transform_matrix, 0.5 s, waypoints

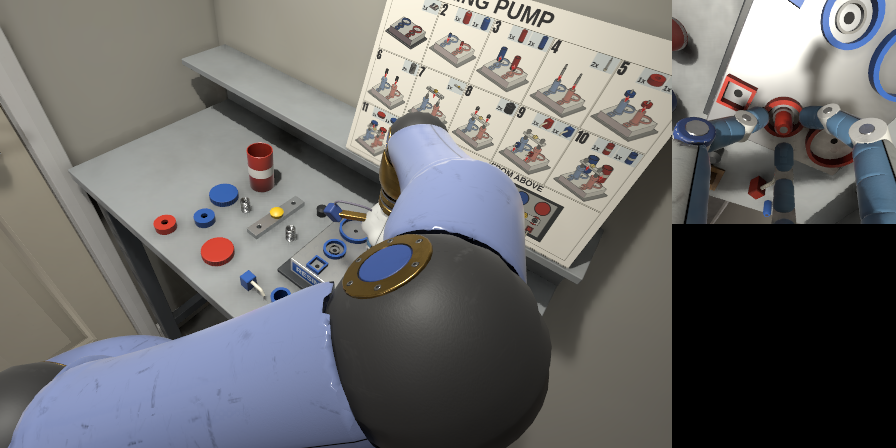R 491 -121 76, 0 0 -100, 99 -11 0, 31, tips 0 -23 146, 21 12 146, -21 12 146. Base. Camera 105 -231 589, 61 32 -73, 54 -84 8
matrix: 0.105 0.994 -0.001 0.491 0.994 -0.105 0.002 -0.121 0.002 -0.001 -1.000 0.076; gripper: 0.031; thumb: 0.000 -0.023 0.146; index: 0.021 0.012 0.146; middle: -0.021 0.012 0.146
base: 0.000 0.000 0.000

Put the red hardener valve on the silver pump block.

matrix: 0.106 0.994 -0.002 0.505 0.994 -0.106 0.002 -0.168 0.002 -0.002 -1.000 0.104
